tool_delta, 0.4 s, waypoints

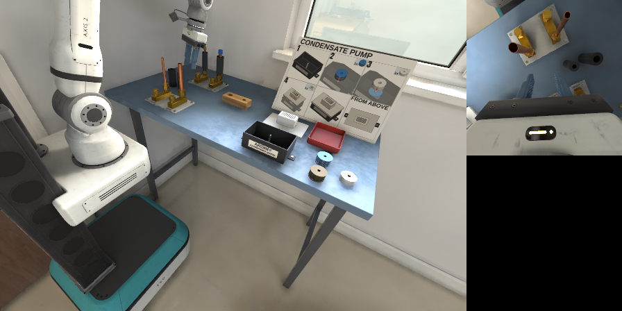R -150 281 888, -18 98 -12, -58 -1 81, 42. Camera 1222, 6 64 76, 100 -9 0

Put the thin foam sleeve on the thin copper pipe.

R502570514506477462500
